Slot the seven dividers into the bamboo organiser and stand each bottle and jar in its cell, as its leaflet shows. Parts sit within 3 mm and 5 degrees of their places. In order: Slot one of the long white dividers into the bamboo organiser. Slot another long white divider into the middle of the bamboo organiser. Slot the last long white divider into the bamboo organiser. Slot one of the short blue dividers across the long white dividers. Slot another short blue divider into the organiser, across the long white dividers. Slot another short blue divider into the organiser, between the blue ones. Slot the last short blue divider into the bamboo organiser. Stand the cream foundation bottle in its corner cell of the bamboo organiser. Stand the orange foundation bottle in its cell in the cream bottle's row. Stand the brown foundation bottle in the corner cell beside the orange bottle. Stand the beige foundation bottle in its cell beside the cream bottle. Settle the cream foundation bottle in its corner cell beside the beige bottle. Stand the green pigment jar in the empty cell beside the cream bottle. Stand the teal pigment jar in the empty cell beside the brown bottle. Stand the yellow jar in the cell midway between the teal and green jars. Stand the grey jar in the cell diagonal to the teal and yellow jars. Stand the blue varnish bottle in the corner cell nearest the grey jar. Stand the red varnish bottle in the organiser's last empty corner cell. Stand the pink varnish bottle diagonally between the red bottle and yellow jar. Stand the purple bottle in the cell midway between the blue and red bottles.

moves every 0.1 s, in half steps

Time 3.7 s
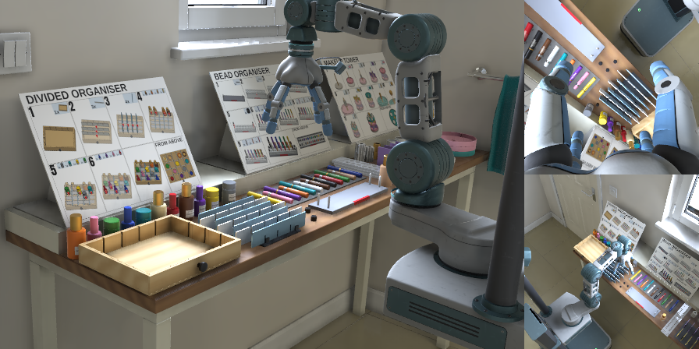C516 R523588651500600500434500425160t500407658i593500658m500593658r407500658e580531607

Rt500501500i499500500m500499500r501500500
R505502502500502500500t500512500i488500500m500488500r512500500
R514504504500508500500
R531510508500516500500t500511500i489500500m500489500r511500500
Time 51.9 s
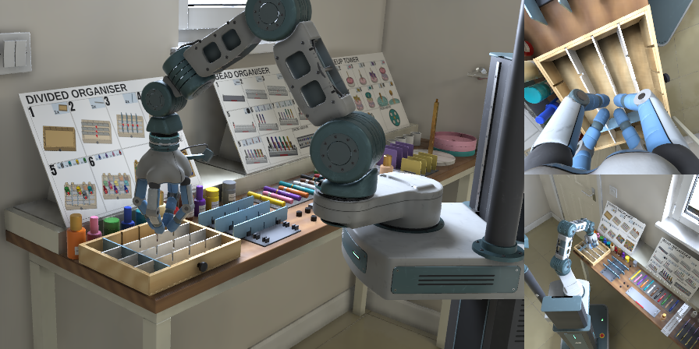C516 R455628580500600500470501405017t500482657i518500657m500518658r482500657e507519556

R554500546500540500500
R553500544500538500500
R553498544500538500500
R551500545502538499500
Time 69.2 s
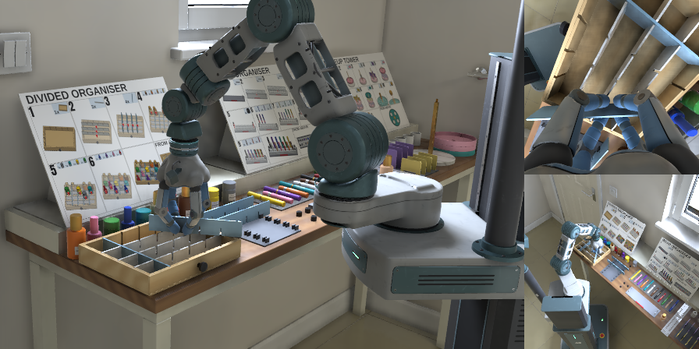C516 R462634592500600500438500579016t500482657i517500657m500517657r482500657e507520562

R499492503500492500500
R500486500500492500500
R502484499
R504484500
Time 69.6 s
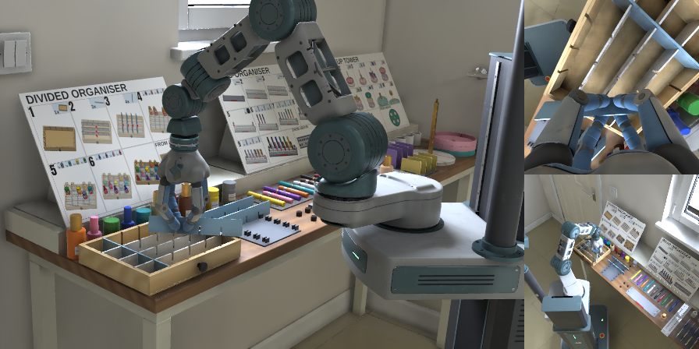C516 R462631592500600500434500575016t500482657i518500657m500518657r482500658e508519562

R509486500
R512490498
R512494498
R511496499
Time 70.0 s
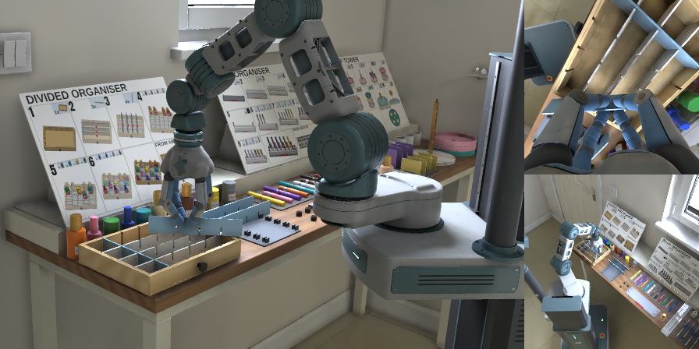C516 R465629592500600500434500575016t500482657i518500657m500518657r482500658e511518561

hold
R503500501
hold
hold
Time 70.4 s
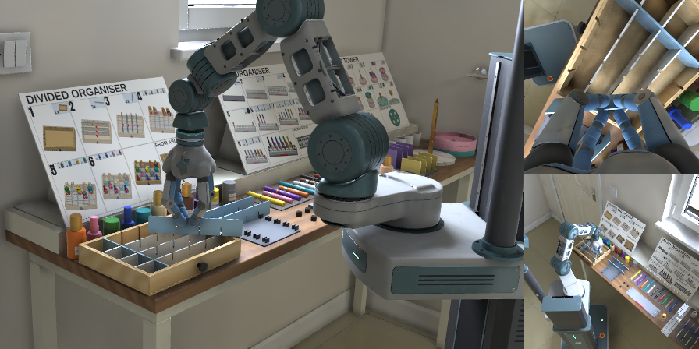C516 R465629592500600500434500575016t500482657i518500657m500518657r482500658e511518561

R499500498500498500500t500502501i497500501m500497501r504500500
R499502494500496500500t500504501i496500501m500496501r505500500
R499502494500496500500i496500500m500496500r505500500
R500502496500496500500t500506500i497500500m500494500r506500500
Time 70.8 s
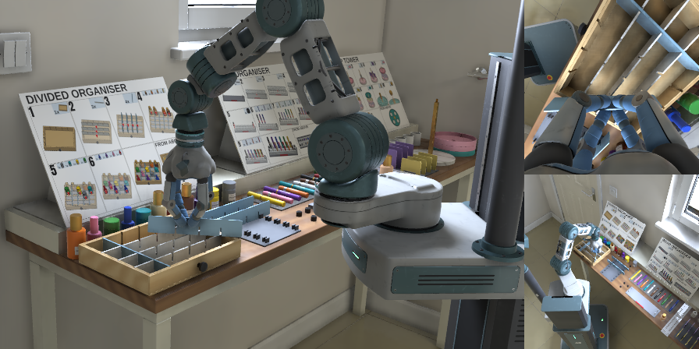C516 R465629591500600500433500574011t500485658i515500658m500515658r485500658e511518560

Rt500502499i500500499m500494499r500500499
Rt500503498i496500498m500497498r504500498
R500500500t500505496i491500495m500492495r508500495
R500498500t500509495i486500493m500489493r513500493
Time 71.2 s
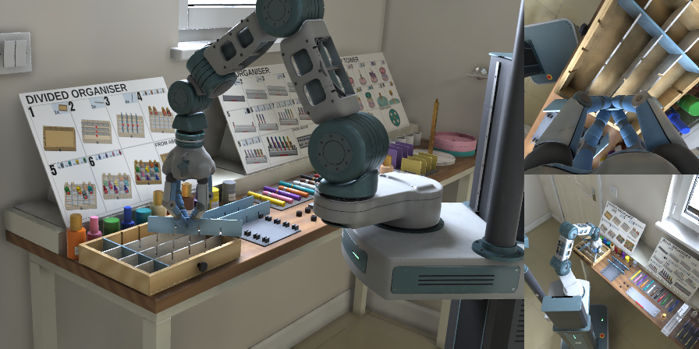C516 R465629591500600500432500573007t500487657i514500657m500513657r487500657e511518560

R500492500i486500493m500488493r513500493
R500486500500502500500
R498486501500508500500i488500494
R497492504500514500500
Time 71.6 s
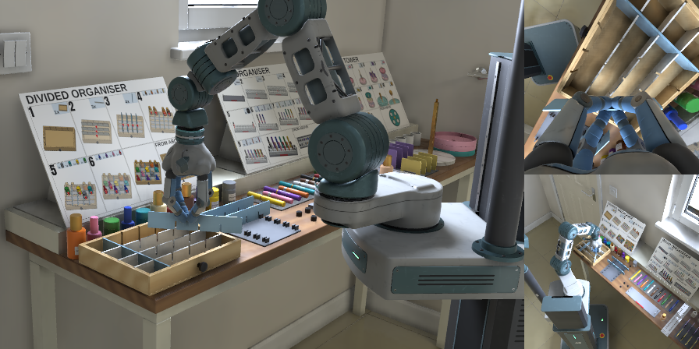C516 R465627591500600500434500575005t500488657i513500657m500512657r488500657e512517559

R496498505500518500500
R496500505500520500500
R496500505500520500500
R496500505500522500500
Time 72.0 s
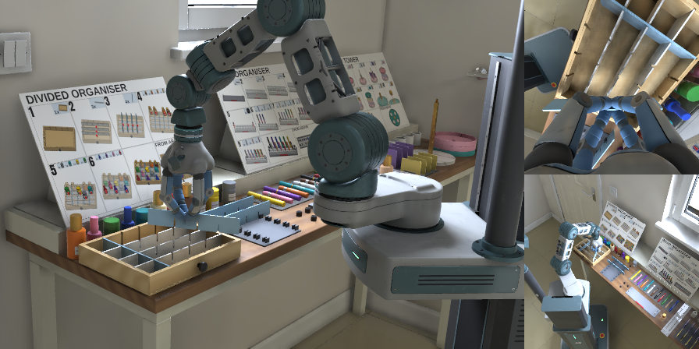C516 R464627592500600500445500584005t500488657i513500657m500512657r488500657e512517560

R496502505500522500500
R496502505500522500500
R496500505500522500500
R496500505500522500500
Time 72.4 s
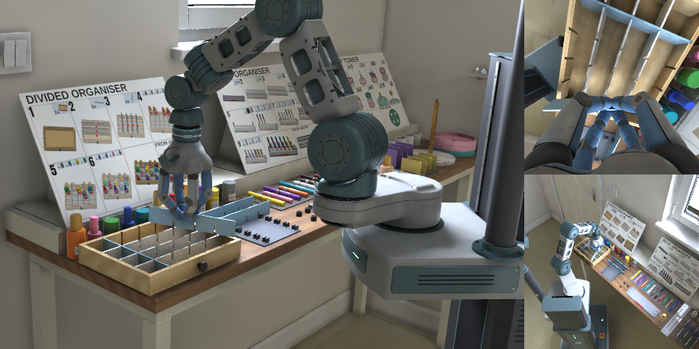C516 R463627592500600500460500592005t500488657i513500657m500512657r488500657e511518561

R495502503500522500500
R495502503500520500500
R496500505500520500500
R496500505500522500500
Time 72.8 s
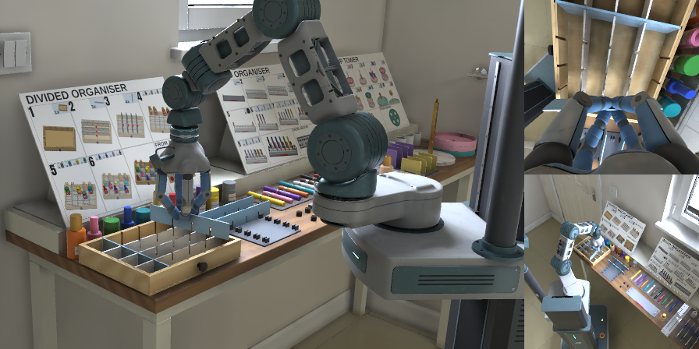C516 R462627593500600500475500597005t500488657i513500657m500512657r488500657e510518562

R496500505500522500500
R496500505501518502500
R497500504501514502500
R498500501500508500500
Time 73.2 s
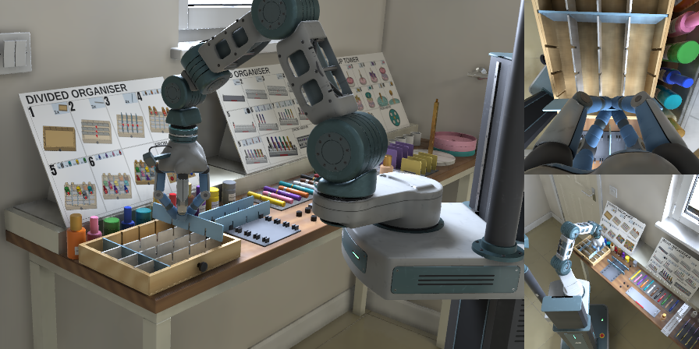C516 R461628594500600500488500599005t500488657i513500657m500512657r488500657e509519562

R498500501
hold
hold
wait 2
R502500499496502497500
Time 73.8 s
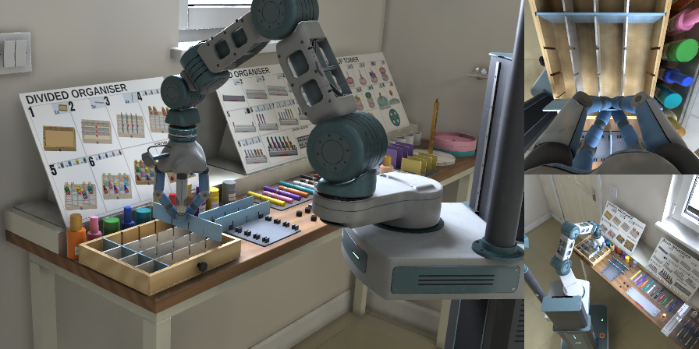C516 R461628594500600500489500599005t500488657i513500657m500512657r488500657e509519562

R504500498494502494500
R504502500
R502506499
R502510499
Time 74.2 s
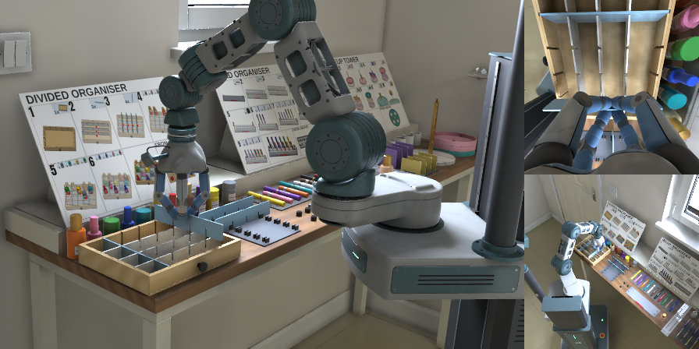C516 R462628594503600498490503600005t500488657i513500657m500512657r488500657e508519563

R500512500
R497510504
R497506504
R496506502
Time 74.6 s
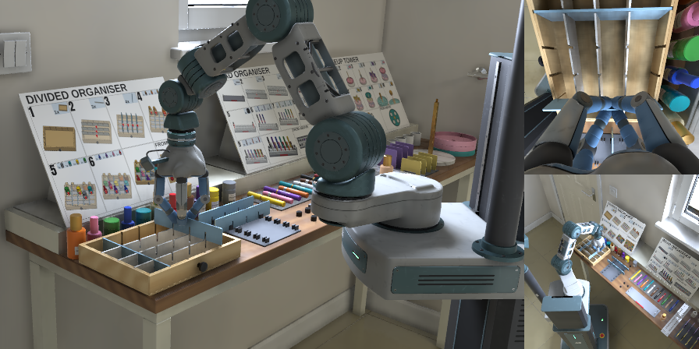C516 R462630594503600498490503600005t500488657i513500657m500512657r488500657e507520564

R499510498503500501500
R501514497505500502500
R501516497507500501500
R501516497505500502500
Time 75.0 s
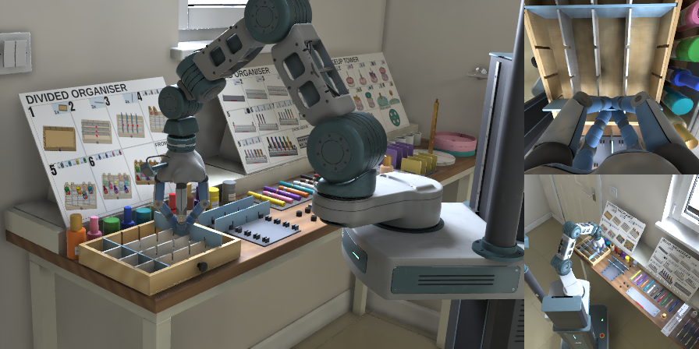C516 R462633594502600501490499600005t500488657i512500657m500512657r488500657e506521563

R501518497504500500500
R502520499
R499522498
R500518500
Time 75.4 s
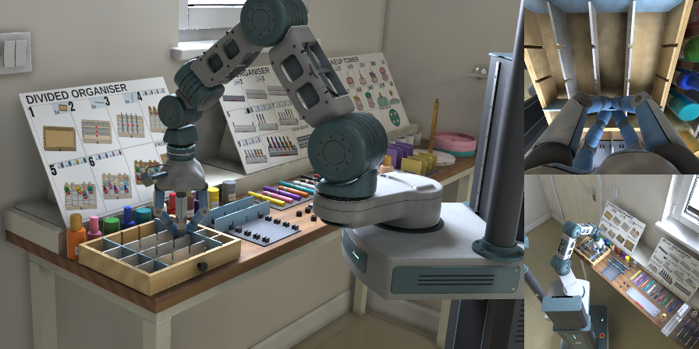C516 R462637594502600503490497600005t500488657i512500657m500512657r488500657e504523564

R500512500
hold
hold
Rt500506497m500488493
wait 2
Rt500503499i494500497m500494497r506500497
R500500500t500501500i500500501m500500501r499500500
R500498500t500498500i502500500m500502500r498500500
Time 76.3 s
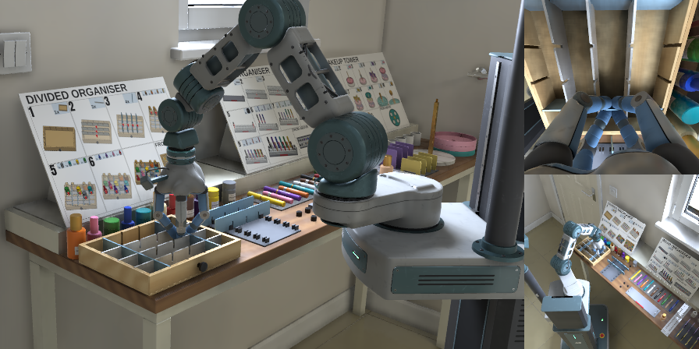C516 R462639594502600503490497600006t500487657i513500657m500512657r487500657e504523564

Rt500496500i504500500m500504500r496500500
R502498499m500503499
R502496499
Ri502500500
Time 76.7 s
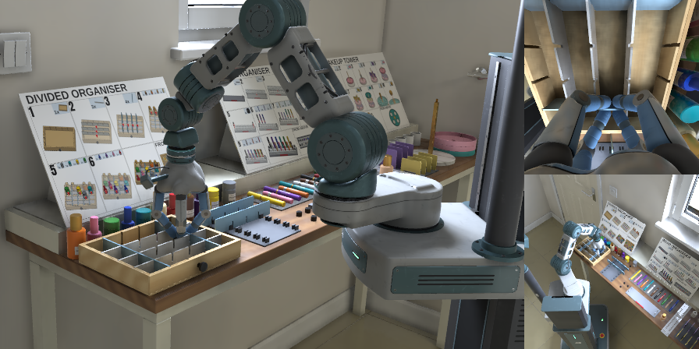C516 R462638594502600503490497600012t500485656i516500657m500516657r484500657e504523564

Rt500498500
Rt500498500
Rr498500500
R502496499t500498501
R502486499
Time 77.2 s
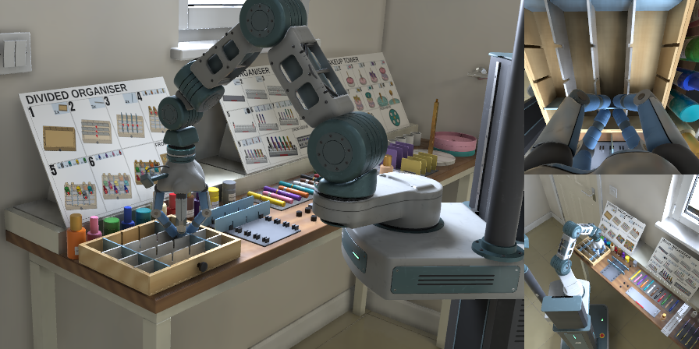C516 R462637594502600503490498600013t500484656i517500657m500516657r483500656e504523564

R500474500t500498501
R502464504501496502500m500501500
R506460508500488500500
R513468516498478501500m500502501r500500501
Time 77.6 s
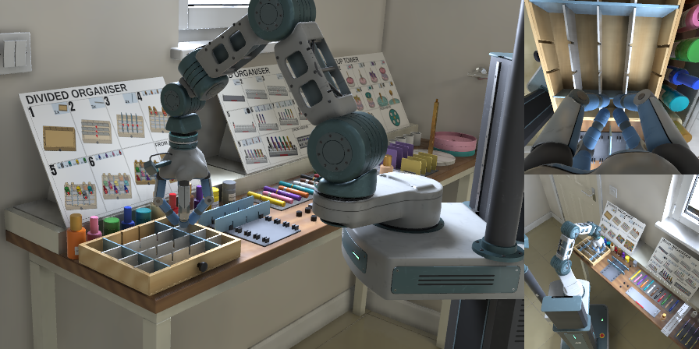C516 R463630595502600503484497599016t500482657i517500657m500517657r482500657e508520562

R518482525497470499500i501500501
R522492529499466498500
R525496530499464498500
R524500528499462498500
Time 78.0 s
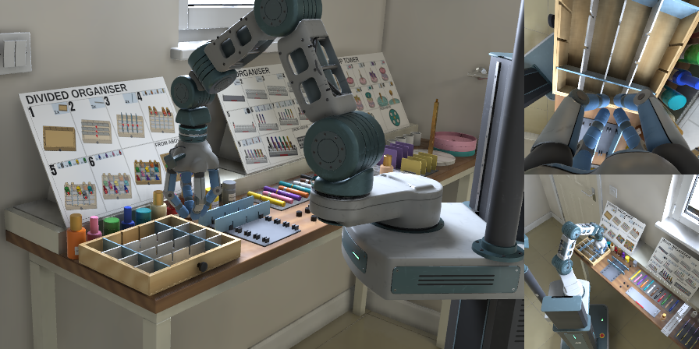C516 R468628601502600502460499591017t500482657i518500658m500518657r482500658e510518564

R525502530497460499500r499500500
R525500530498462501500
R525498530500462500500
R524500528500462500500e508500511
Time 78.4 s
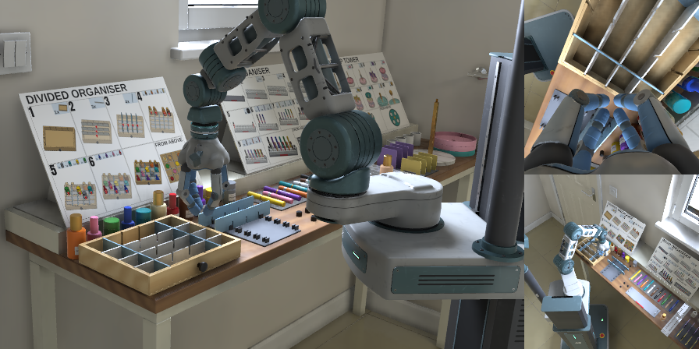C516 R473628607501600502435499576017t500482657i518500658m500518657r482500658e512517568

R524500528499462498500e507504510
R524500528499462498500
R524500528500460500500
R525500530500460500500
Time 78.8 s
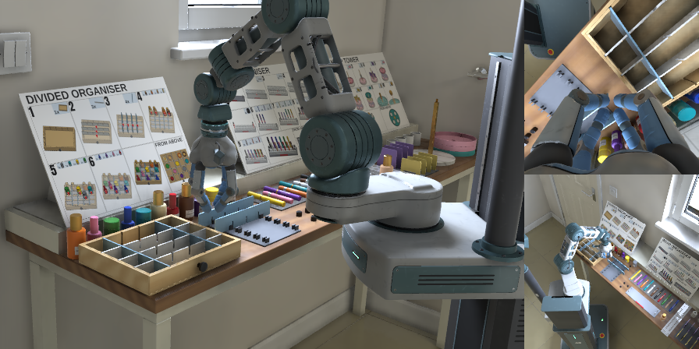C516 R477628613501600501416500554017t500482657i518500658m500518657r481500658e514517571

R525500530499462498500
R524502528499462498500
R524504528498462501500
R525502530498462501500
